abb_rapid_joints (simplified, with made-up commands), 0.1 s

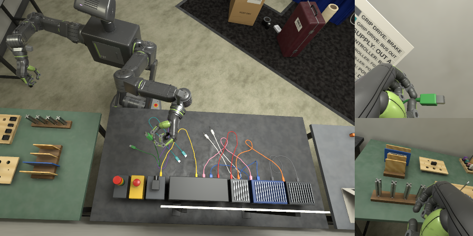R joints -47 74 67 129 91 -69 38, 361 -348 230, 4 38 -93, 100 -7 1, 4, tips 17 33 106, 18 61 108, 6 44 74, -10 40 66, -21 39 59. L joints 113 -2 81 84 -27 -95 7, 585 443 527, 70 -70 -12, -71 -71 0, 0, tips 13 -39 106, 19 -51 109, 7 -45 63, -11 -43 56, -22 -41 51. Torso joints 408. Base. Camera 779 558 1258, -40 -6 -92, -28 96 6
T_ROB_R: MoveAbsJ [-46.6,74.3,67.3,129.0,91.1,-69.1,37.5], v10, fine, tool0;
T_ROB_R: g_MoveTo 3.9;
T_ROB_R: Set_thumb [17.2,33.3,106.4];
T_ROB_R: Set_index [18.1,60.9,107.9];
T_ROB_R: Set_middle [6.3,43.6,74.1];
T_ROB_R: Set_ring [-9.8,40.1,66.0];
T_ROB_R: Set_little [-21.5,39.2,59.4];
T_ROB_L: MoveAbsJ [112.6,-2.5,81.1,84.4,-26.6,-94.8,6.8], v10, fine, tool0;
T_ROB_L: g_MoveTo 0.0;
T_ROB_L: Set_thumb [13.1,-39.3,106.3];
T_ROB_L: Set_index [19.3,-51.0,108.5];
T_ROB_L: Set_middle [6.8,-44.8,62.8];
T_ROB_L: Set_ring [-10.6,-42.7,56.1];
T_ROB_L: Set_little [-22.4,-41.5,50.6];
Set_torso [408.2];
Set_base [0.0,0.0,0.0];

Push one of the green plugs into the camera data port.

T_ROB_R: Set_thumb [17.2,33.2,106.4];
T_ROB_R: Set_index [18.0,61.0,108.0];
T_ROB_R: Set_middle [6.2,43.6,74.0];
T_ROB_R: Set_ring [-9.9,40.3,65.5];
T_ROB_R: Set_little [-21.3,39.2,59.5];
T_ROB_L: MoveAbsJ [104.3,-0.2,71.1,84.4,-15.8,-98.2,15.2], v400, fine, tool0;
T_ROB_L: Set_thumb [18.7,-49.4,100.5];
T_ROB_L: Set_index [21.6,-41.3,102.2];
T_ROB_L: Set_middle [6.8,-44.8,62.7];
T_ROB_L: Set_ring [-10.0,-43.1,56.6];
T_ROB_L: Set_little [-22.0,-41.5,50.5];
Set_base [0.0,-0.1,0.0];
